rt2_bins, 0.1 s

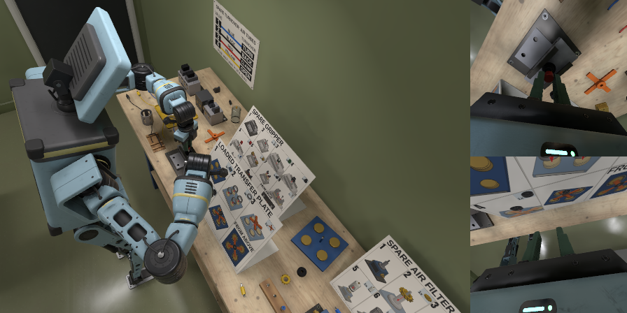R 325 -347 171, 0 0 -100, 0 -100 0, 31. L 413 -45 100, 1 0 -100, 87 50 1, 18. Base. Camera 81 -879 1170, 36 50 -79, 86 -51 6

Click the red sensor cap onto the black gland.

0 128 128 128 128 128 128 183 128 128 127 128 128 128 255 128 128 128
